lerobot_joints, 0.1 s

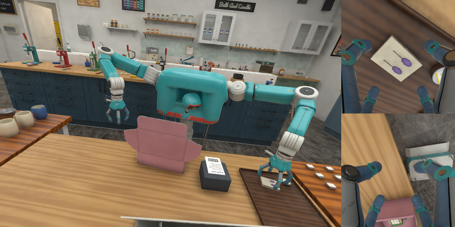R joints 105 98 -115 136 -85 67 106, 310 -369 956, 0 0 -100, -59 81 1, 66, tips 0 -40 123, 39 0 123, 0 40 123, -40 0 123. L joints 51 95 -76 111 -91 61 -156, 356 485 849, 0 0 -100, -100 9 0, 97, tips 0 55 123, 56 0 123, 0 -55 123, -55 0 123. Torso joints 444. Base. Camera 1019 99 1387, -89 -20 -41, -26 96 9
{"right_j1.pos": 105.3, "right_j2.pos": 97.9, "right_j3.pos": -114.8, "right_j4.pos": 135.6, "right_j5.pos": -85.5, "right_j6.pos": 66.7, "right_j7.pos": 106.2, "right_grip.pos": 53, "right_thumb_x.pos": 0.0, "right_thumb_y.pos": -39.8, "right_thumb_z.pos": 123.2, "right_index_x.pos": 39.2, "right_index_y.pos": 0.0, "right_index_z.pos": 123.3, "right_middle_x.pos": 0.0, "right_middle_y.pos": 40.0, "right_middle_z.pos": 123.2, "right_ring_x.pos": -40.0, "right_ring_y.pos": 0.0, "right_ring_z.pos": 123.4, "left_j1.pos": 51.4, "left_j2.pos": 94.6, "left_j3.pos": -75.6, "left_j4.pos": 110.6, "left_j5.pos": -91.1, "left_j6.pos": 60.8, "left_j7.pos": -156.2, "left_grip.pos": 77, "left_thumb_x.pos": 0.0, "left_thumb_y.pos": 55.5, "left_thumb_z.pos": 123.1, "left_index_x.pos": 55.7, "left_index_y.pos": 0.0, "left_index_z.pos": 123.4, "left_middle_x.pos": 0.0, "left_middle_y.pos": -55.0, "left_middle_z.pos": 122.9, "left_ring_x.pos": -55.2, "left_ring_y.pos": 0.0, "left_ring_z.pos": 123.2, "t1.pos": 444.3, "forward.pos": 0.0, "left.pos": 0.0, "turn_left.pos": 0.0}

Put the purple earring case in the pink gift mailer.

{"right_j1.pos": 105.3, "right_j2.pos": 97.9, "right_j3.pos": -114.8, "right_j4.pos": 135.5, "right_j5.pos": -85.5, "right_j6.pos": 66.7, "right_j7.pos": 106.1, "right_grip.pos": 53, "right_thumb_x.pos": 0.0, "right_thumb_y.pos": -39.4, "right_thumb_z.pos": 123.1, "right_index_x.pos": 38.8, "right_index_y.pos": 0.0, "right_index_z.pos": 123.2, "right_middle_x.pos": 0.0, "right_middle_y.pos": 39.3, "right_middle_z.pos": 123.2, "right_ring_x.pos": -39.4, "right_ring_y.pos": 0.0, "right_ring_z.pos": 123.4, "left_j1.pos": 50.2, "left_j2.pos": 93.4, "left_j3.pos": -76.2, "left_j4.pos": 109.6, "left_j5.pos": -92.4, "left_j6.pos": 59.4, "left_j7.pos": -156.0, "left_grip.pos": 77, "left_thumb_x.pos": 0.0, "left_thumb_y.pos": 55.2, "left_thumb_z.pos": 122.9, "left_index_x.pos": 56.3, "left_index_y.pos": 0.0, "left_index_z.pos": 123.3, "left_middle_x.pos": 0.0, "left_middle_y.pos": -55.3, "left_middle_z.pos": 122.9, "left_ring_x.pos": -55.5, "left_ring_y.pos": 0.0, "left_ring_z.pos": 123.2, "t1.pos": 444.3, "forward.pos": -0.2, "left.pos": 0.0, "turn_left.pos": 0.0}
